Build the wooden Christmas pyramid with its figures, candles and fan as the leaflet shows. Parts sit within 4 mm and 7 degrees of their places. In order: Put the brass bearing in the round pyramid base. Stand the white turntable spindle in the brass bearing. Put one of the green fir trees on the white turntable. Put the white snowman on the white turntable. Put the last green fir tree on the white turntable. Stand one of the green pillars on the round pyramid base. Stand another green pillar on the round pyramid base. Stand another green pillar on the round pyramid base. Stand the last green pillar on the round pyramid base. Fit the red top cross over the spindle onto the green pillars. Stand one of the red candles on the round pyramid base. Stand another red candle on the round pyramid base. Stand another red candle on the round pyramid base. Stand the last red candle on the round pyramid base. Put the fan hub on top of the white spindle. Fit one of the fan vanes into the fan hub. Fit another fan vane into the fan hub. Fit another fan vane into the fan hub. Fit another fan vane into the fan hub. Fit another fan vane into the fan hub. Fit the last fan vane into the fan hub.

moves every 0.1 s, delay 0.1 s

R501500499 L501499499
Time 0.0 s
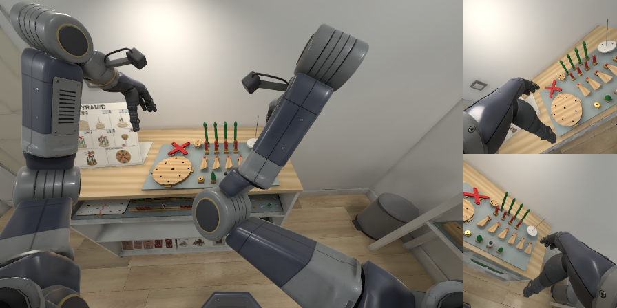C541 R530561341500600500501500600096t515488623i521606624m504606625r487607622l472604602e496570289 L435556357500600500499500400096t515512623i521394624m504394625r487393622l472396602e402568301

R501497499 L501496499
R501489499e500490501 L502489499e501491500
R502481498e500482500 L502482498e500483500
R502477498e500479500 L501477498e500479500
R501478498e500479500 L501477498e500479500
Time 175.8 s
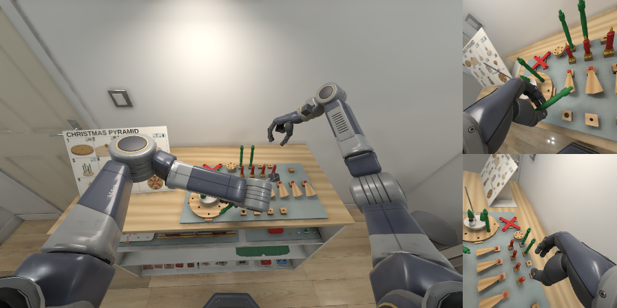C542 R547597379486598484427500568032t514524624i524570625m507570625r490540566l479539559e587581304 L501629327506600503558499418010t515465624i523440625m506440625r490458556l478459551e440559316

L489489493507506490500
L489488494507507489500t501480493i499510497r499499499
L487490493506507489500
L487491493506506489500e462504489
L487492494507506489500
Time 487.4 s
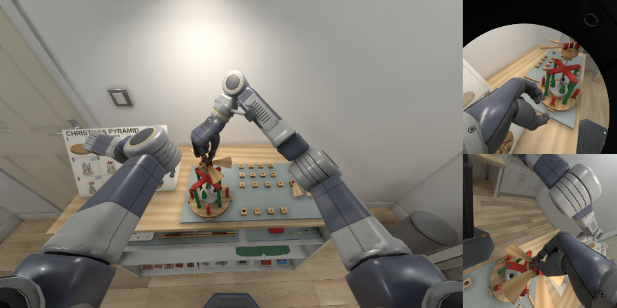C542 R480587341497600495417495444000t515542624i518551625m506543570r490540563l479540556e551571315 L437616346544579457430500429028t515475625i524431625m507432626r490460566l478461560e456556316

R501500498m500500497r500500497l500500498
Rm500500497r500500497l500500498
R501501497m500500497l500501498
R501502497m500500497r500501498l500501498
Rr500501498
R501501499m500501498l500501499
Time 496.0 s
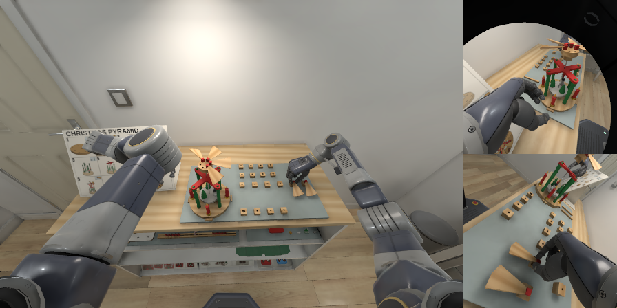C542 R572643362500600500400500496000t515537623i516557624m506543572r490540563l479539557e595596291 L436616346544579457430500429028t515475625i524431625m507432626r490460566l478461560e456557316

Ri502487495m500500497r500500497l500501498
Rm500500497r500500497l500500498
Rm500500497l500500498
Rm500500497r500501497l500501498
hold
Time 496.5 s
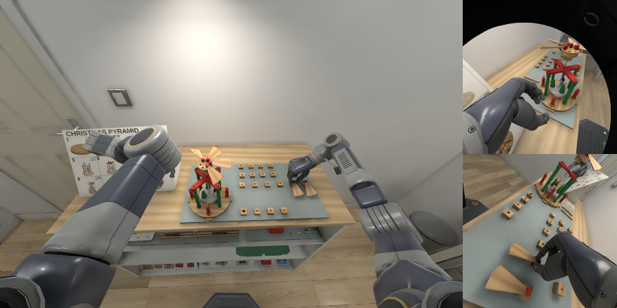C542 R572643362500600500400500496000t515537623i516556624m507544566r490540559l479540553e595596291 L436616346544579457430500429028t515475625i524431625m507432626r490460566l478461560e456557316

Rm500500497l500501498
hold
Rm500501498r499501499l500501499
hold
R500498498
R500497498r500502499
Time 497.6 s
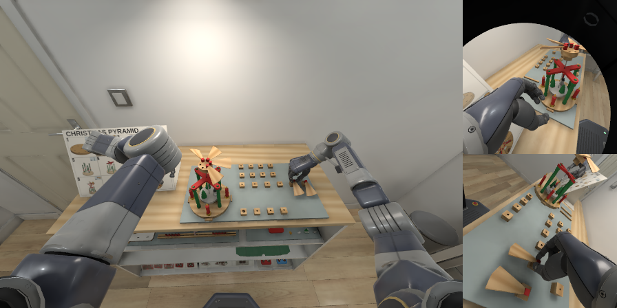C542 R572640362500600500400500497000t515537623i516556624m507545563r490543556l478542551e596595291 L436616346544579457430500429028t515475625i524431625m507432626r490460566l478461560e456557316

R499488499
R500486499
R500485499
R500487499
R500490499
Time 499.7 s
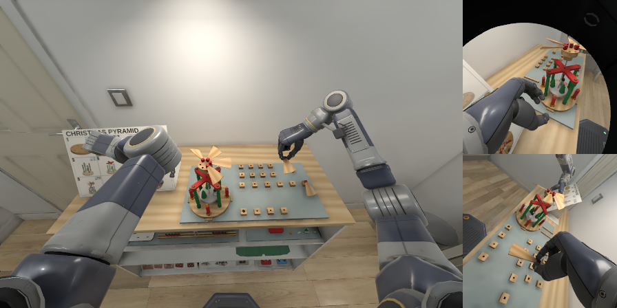C542 R550599359500600499400500501000t515537623i516556624m507545563r490543556l478542551e595585297 L436616346544579457430500429028t515475625i524431625m507432626r490460566l478461560e456557316

R474465496499502501500
R472470495499503501500
R470477493500504501500
R466484492499505501500
R463490491499507501500e489497507
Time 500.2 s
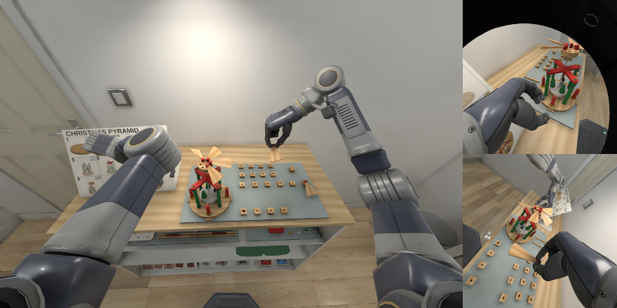C542 R535583356499600498400499507000t515537623i516556624m507545563r490543556l478542551e590577303 L436616346544579457430500429028t515475625i524431625m507432626r490460566l478461560e456556316

R460493490499508501500
R459494489498509501500
R459494489498509501500
R459494489499508502500e486497508
R459495489499508502500
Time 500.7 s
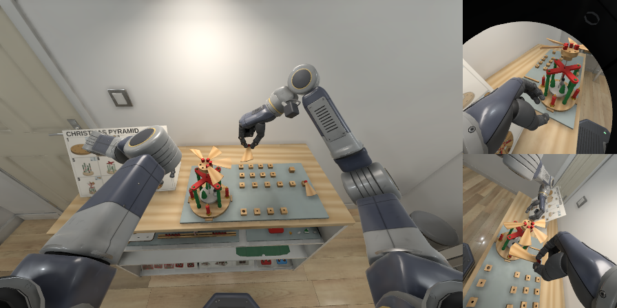C542 R512580351497600495403498523000t515537623i516556624m507545563r490543556l478542551e583576307 L436616346544579457430500429028t515475625i524431625m507432626r490460566l478461560e456557316

R460496489499508501500
R460495488499508501500
R461496487499508501500
R464499487499507501500
R468501488499506501500e484497504
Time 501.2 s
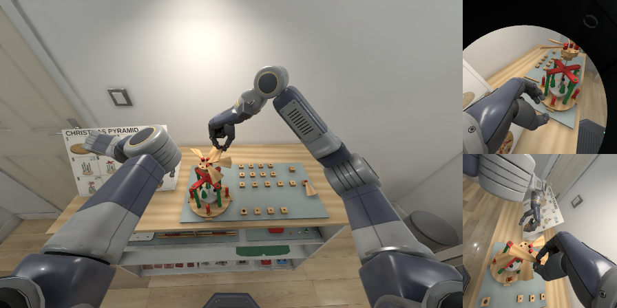C542 R489577345494600494408497538000t515537623i516556624m507545563r490543556l478542551e573573311 L436615346544579457430500429028t515475625i524431625m507432626r490460566l478461560e456556316

R473504489500505501500
R478506488500503501500
R483508490499502501500
R489509494500502501500
R494509496
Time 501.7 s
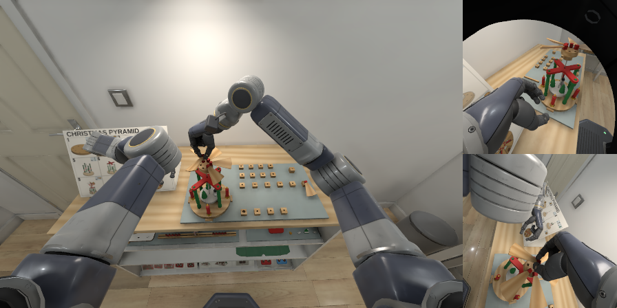C542 R476582340492599493411497544000t515537623i516556624m507545563r490543556l478542551e566574313 L437617346544579457430500429028t515475625i524431625m507432626r490460566l478461560e456557316

R498509497
R500509498
R501509499
R501507499
R501505499
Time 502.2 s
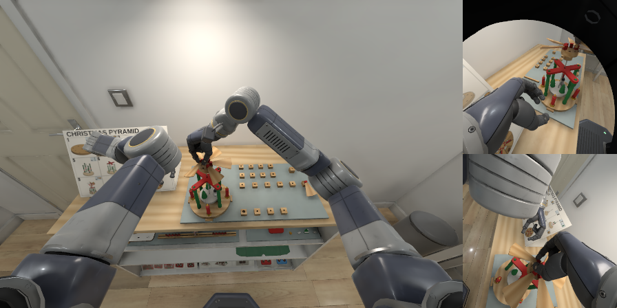C542 R475587340492599493411496545000t515537623i516556624m507545563r490543556l478542551e565579312 L437616346544579457430500429028t515475625i524431625m507432626r490460566l478461560e456557316

R501503498e502499500
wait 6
R501499499
hold
hold
hold
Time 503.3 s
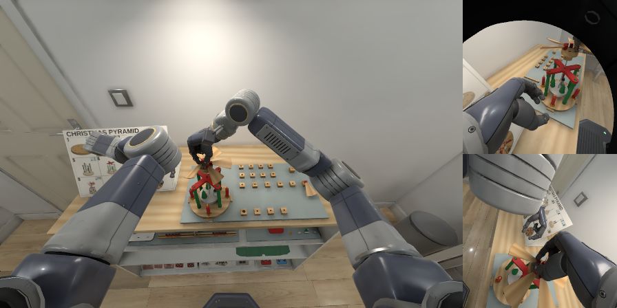C542 R475588340492599493411496545000t515537623i516556624m507545563r490543556l478542551e566578312 L437616346544579457430500429028t515475625i524431625m507432626r490460566l478461560e456557316

hold
hold
R501500499t502513495
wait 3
R502500498
hold
R502501499
hold
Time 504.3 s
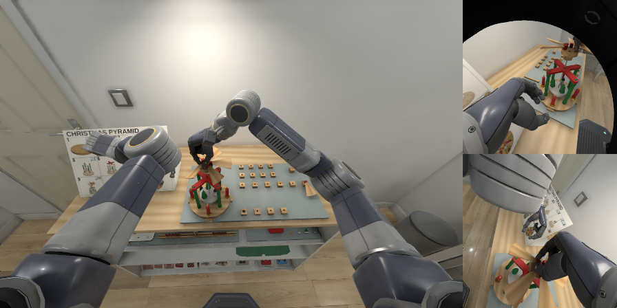C542 R475588339492599493411496545000t515537623i516556624m507545563r490543556l478542551e567579312 L437616346544579457430500429028t515475625i524431625m507432626r490460566l478461560e456557316

R501501498
R501501498
hold
hold
R501499499
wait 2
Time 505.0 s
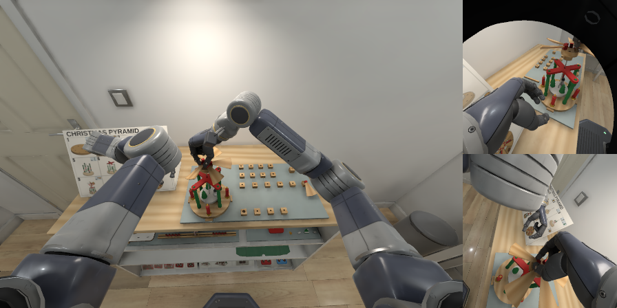C542 R476589339492599493411496545000t515537623i516556624m507545563r490543556l478542551e567579312 L437616346544579457430500429028t515475625i524431625m507432626r490460566l478461560e456557316

hold
hold
hold
hold
hold
R500500499
hold
hold
hold
hold
hold
hold
hold
hold
R500499498
hold
R500500498
R501500498
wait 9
R500500499
hold
R501501499
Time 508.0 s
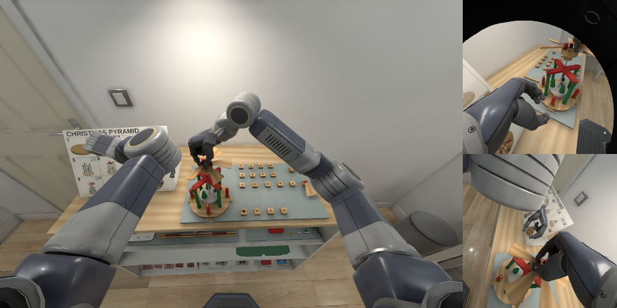C542 R475589339492599493411496545000t515537623i516556624m507545563r490543556l478542551e567580312 L437616346544579457430500429028t515475625i524431625m507432626r490460566l478461560e456557316

hold
hold
hold
hold
hold
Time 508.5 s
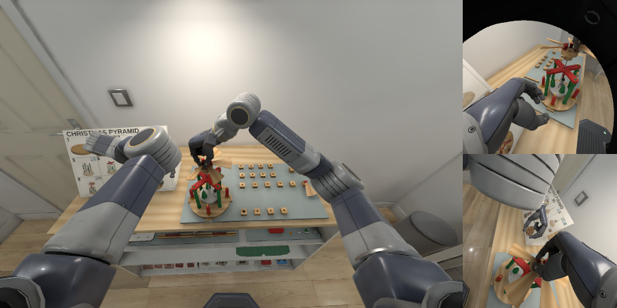C542 R475590339492599493411496545000t515537623i516556624m507545563r490543556l478542551e567580312 L437616346544579457430500429028t515475625i524431625m507432626r490460566l478461560e456557316

hold
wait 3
R500500499
R500501499
hold
R501501499
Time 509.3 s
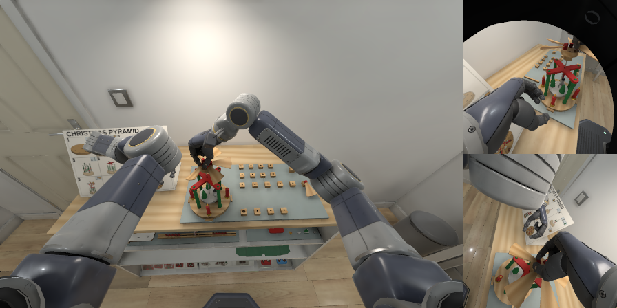C542 R475590339492599493411496545000t515537623i516556624m507545563r490543556l478542551e567580312 L437616346544579457430500429028t515475625i524431625m507432626r490460566l478461560e456557316

hold
R501501498500499500500
R501500498500497500500
R501500499500495500500
R501499499500493500500
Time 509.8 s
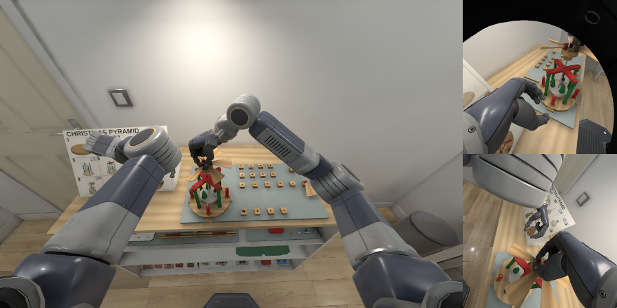C542 R475591339492599493409496542000t515537623i516556624m507545563r490543556l478542551e567580311 L437616346544579457430500429028t515475625i524431625m507432626r490460566l478461560e456557316

R502499498500492500500
R502499498500492500500
R501500498500491500500
R501499498500490500500
R502499499500490500500
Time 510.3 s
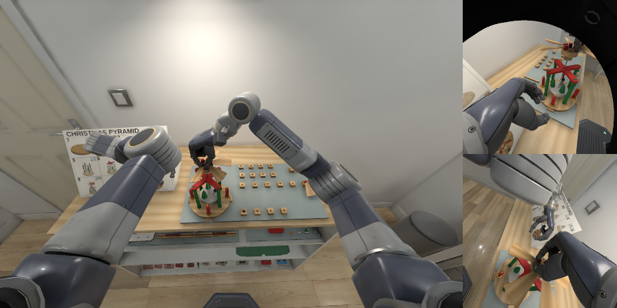C542 R476591339494599491403496525000t515537623i516556624m507545563r490543556l478542551e565581312 L437616346544579457430500429028t515475625i524431625m507432626r490460566l478461560e456557316

R502499499500490500500
R502500498500489500500
R502499499500488500500
R502499499500488500500
R502499499500488500500
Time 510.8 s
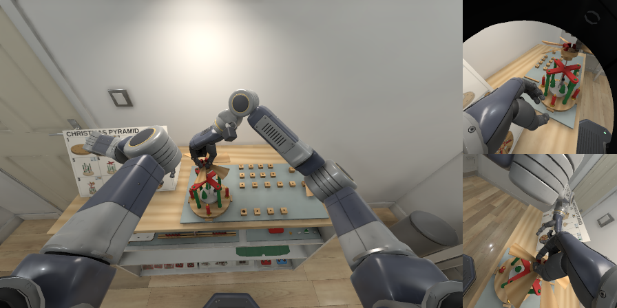C542 R477591339496599490400496505000t515537623i516556624m507545563r490543556l478542551e563580312 L437616346544579457430500429028t515475625i524431625m507432626r490460566l478461560e456557316

R502500499500488500500
R502500500500488500500
R502499500500488500500e493493503
R502499499500488500500
R502499499500489500500
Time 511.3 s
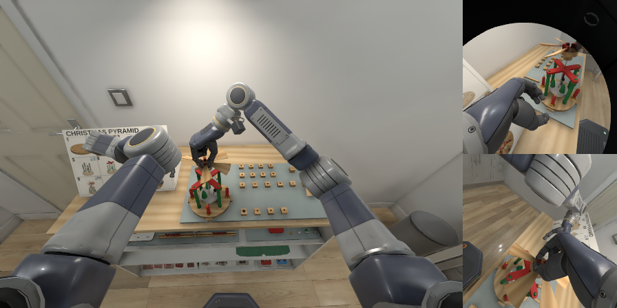C542 R478590339498599489402496480000t515537623i516556624m507545563r490543556l478542551e558577314 L437616346544579457430500429028t515475625i524431625m507432626r490460566l478461560e456557316

R502499499500489500500
R502500499500489500500
R502499500500490500500
R502499500500491500500
R501499499500491500500
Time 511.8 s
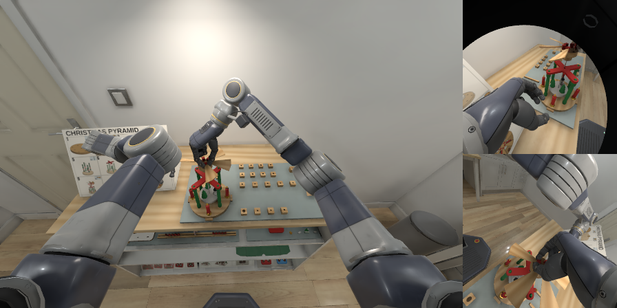C542 R478590340500599489408496461000t515537623i516556624m507545563r490543556l478542551e553574315 L437615346544579457430500429028t515475625i524431625m507432626r490460566l478461560e456556316

R502500499500491500500
R502500499500492500500
R502499499500493500500t502512496i502486495
R502499499500494500500
R501500499500496500500
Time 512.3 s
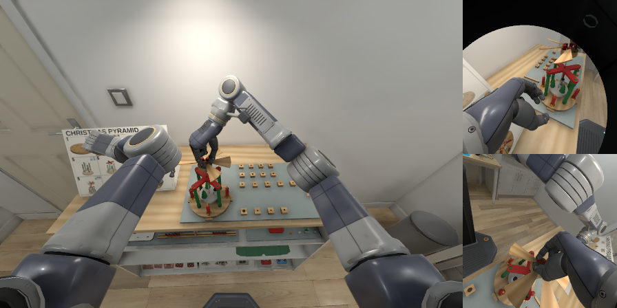C542 R479590340502599489415496448000t516537623i516556624m507545563r490543556l478542551e550571315 L437615346544579457430500429028t515475625i524431625m507432626r490460566l478461560e456556316

hold
hold
hold
hold
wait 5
R502500498
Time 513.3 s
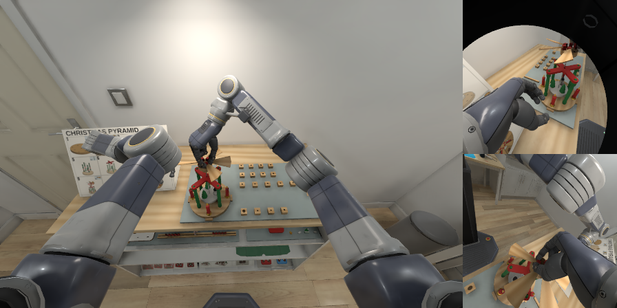C542 R479590340502599489416496446000t516536623i516556624m507545563r490543556l478542551e549571315 L437615346544579457430500429028t515475625i524431625m507432626r490460566l478461560e456556316

hold
hold
R502500498t501509497i502490496
Rt500503499i500497499
R501499497t500499500i500501500
R501499496t500498500i500502500
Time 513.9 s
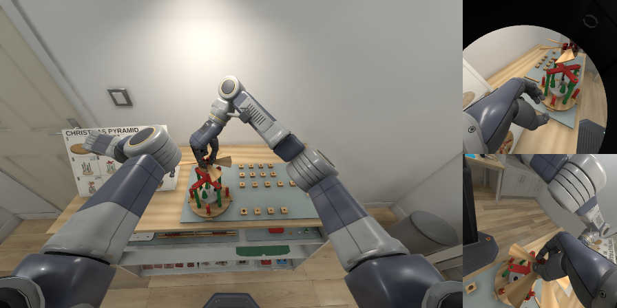C542 R479590340502599489416496446000t516536623i516556625m507545563r490543556l478542551e549571315 L437615346544579457430500429028t515475625i524431625m507432626r490460566l478461560e456556316

hold
R502500497
hold
hold
hold
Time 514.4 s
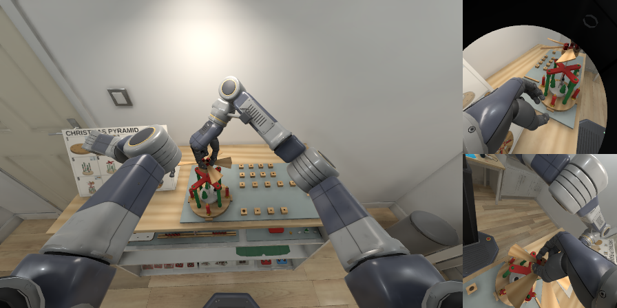C542 R480590339502599489416496446003t515534623i516558625m507545563r490543556l478542551e550572315 L437615346544579457430500429028t515475625i524431625m507432626r490460566l478461560e456556316

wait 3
R501499498
R502499497t500498500i499502500
R502499497
R502499497m500500502r500499501l500499501
R502497498t500499500i500503500m500499505r500499502l500500503
R501494499t500498501i500503501m500499504r500498506l501498505
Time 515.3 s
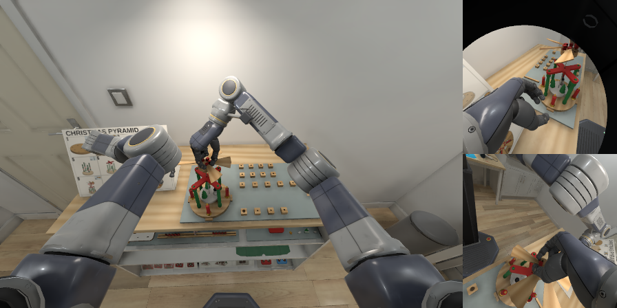C542 R480590338502599489416496446005t515532624i516560625m507545563r490543556l478542551e550572315 L437615346544579457430500429028t515475625i524431625m507432626r490460566l478461560e456556316

R501493499m500499507r500499504l500499503e500492501
R500494499r500499507l501498505
R500494500m500500505r500499505
R500494500t500505500i500495500m499500503l501499504
R501497502t500504499i500496499l500500501
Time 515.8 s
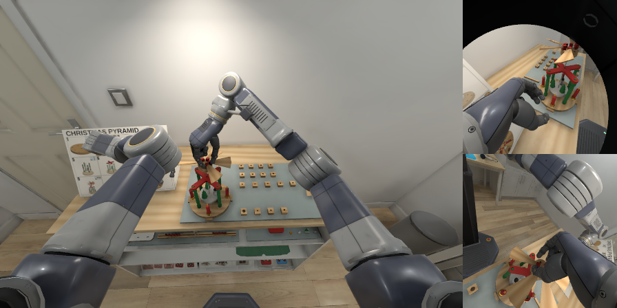C542 R480587339502599489416496446008t515530624i516563626m507543573r490540565l479539558e550569315 L437616346544579457430500429028t515475625i524431625m507432626r490460566l478461560e456556316

R501500504t501509498i501491498m500500499r500500498l500500499
R501500503t500504500i501495500m500500501r500500501l500500501
R501500501i500498501r500500501l500500501
Rt499501501i500498501
Rt499503500i500496500
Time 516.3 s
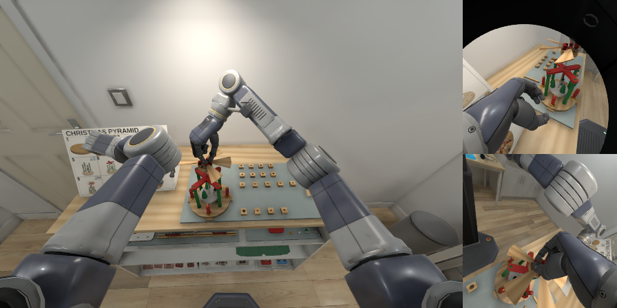C542 R480587341502599489416496446000t515537624i516556626m506543574r490540566l479539560e549568315 L437616346544579457430500429028t515475625i524431625m507432626r490460566l478461560e456556316

Rt500504500i501495500
Rt500504500
Rt500501499
Rt501508498i501491497m500500498r500500499l500500499
Rt501514495i502484494m500500497r500500497l501500497
Rt502518493i503481492m500500497
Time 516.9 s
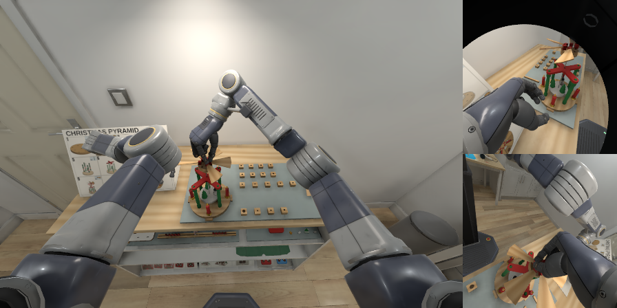C542 R480587341502599489416496446000t515540624i517552626m506543574r490540566l479539560e549568315 L437616346544579457430500429028t515475625i524431625m507432626r490460566l478461560e456556316

Rm500500497r500500497l501500497
Rt502516494i503485494m500500497r500500497l500500497
Rt503517494i503483493m500500497r500500497
Ri503484493m500500497r500500497l500500498
R501500499t502510497i502491497m500500497r500501497l500501498
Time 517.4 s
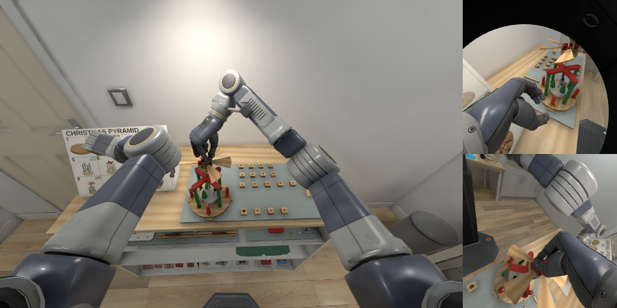C542 R480587341502599489416496446000t514541624i517550625m506543569r490540561l479539555e549568315 L437616346544579457430500429028t515475625i524431625m507432626r490460566l478461560e456556316

R500500499t502509498i501494498m500501498r500501499l500501499
R499500499t502516494i502485494m500501498r500501499l500501499
R499500499t502514495i502487495r500501499l500501499
R500500499t501511496i500490496
R500500499t501502500i497500500m500500502r500500502l500500502
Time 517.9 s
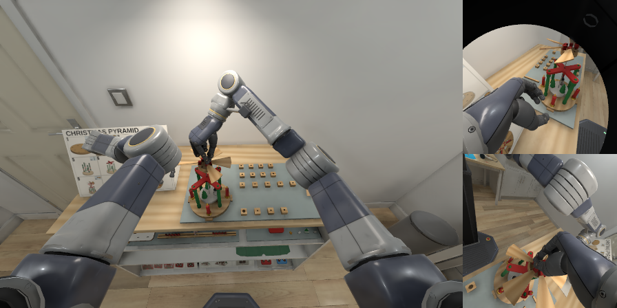C542 R479587341502599489416496446000t514542624i520550625m506544565r490541558l479541553e548568315 L437616346544579457430500429028t515475625i524431625m507432626r490460566l478461560e456556316

Rt501502500i498501500m500499505r500499504l500499504
R501501499m500499506r500499505l500499505
Rt502514495i501489496m500500503r500500502l500499502
R500501498t501505499i500498500
Rt501503499i500500501m500500501r500500501l501500501
